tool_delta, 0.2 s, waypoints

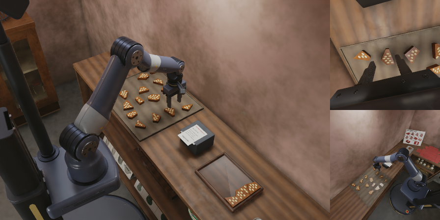R 44 1036 1128, 0 100 0, -77 0 -64, 55. Base. Camera 1130, 0 69 72, 100 0 0

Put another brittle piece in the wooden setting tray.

R482497517500500493500 B500500500
